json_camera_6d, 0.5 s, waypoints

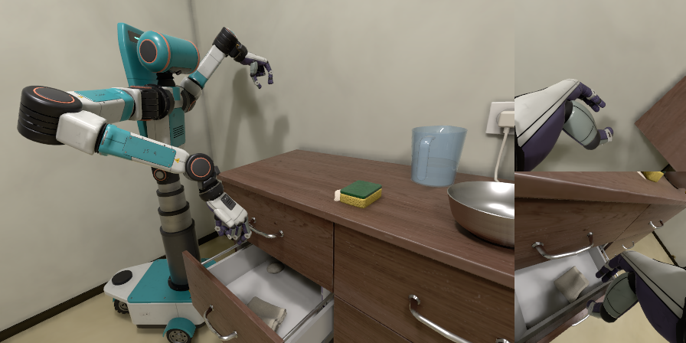R -73 181 709, -13 88 45, 94 26 -22, 46, tips 15 17 122, 23 78 123, 6 78 123, -9 32 78, -18 32 70. L 32 -370 1049, 30 86 41, -81 46 -37, 40, tips 15 -20 122, 23 -75 123, 7 -75 123, -8 -32 78, -18 -32 70. Camera 1097, -8 -95 -30
{"right": {"position": [-0.073, 0.181, 0.709], "rotation": [0.314, -0.397, 0.863, 0.940, 0.258, -0.223], "gripper": 0.046, "thumb": [0.015, 0.017, 0.122], "index": [0.023, 0.078, 0.123], "middle": [0.006, 0.078, 0.123], "ring": [-0.009, 0.032, 0.078], "little": [-0.018, 0.032, 0.070]}, "left": {"position": [0.032, -0.370, 1.049], "rotation": [0.507, 0.216, -0.834, -0.807, 0.458, -0.372], "gripper": 0.040, "thumb": [0.015, -0.020, 0.122], "index": [0.023, -0.075, 0.123], "middle": [0.007, -0.075, 0.123], "ring": [-0.008, -0.032, 0.078], "little": [-0.018, -0.032, 0.070]}}

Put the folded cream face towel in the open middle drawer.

{"right": {"position": [-0.086, 0.071, 0.658], "rotation": [0.315, -0.389, 0.866, 0.938, 0.264, -0.222], "gripper": 0.046, "thumb": [0.015, 0.017, 0.122], "index": [0.023, 0.079, 0.123], "middle": [0.006, 0.078, 0.123], "ring": [-0.009, 0.031, 0.077], "little": [-0.018, 0.032, 0.071]}, "left": {"position": [0.032, -0.370, 1.048], "rotation": [0.507, 0.216, -0.835, -0.807, 0.458, -0.372], "gripper": 0.040, "thumb": [0.015, -0.020, 0.122], "index": [0.023, -0.075, 0.123], "middle": [0.007, -0.075, 0.123], "ring": [-0.009, -0.031, 0.077], "little": [-0.018, -0.032, 0.070]}}
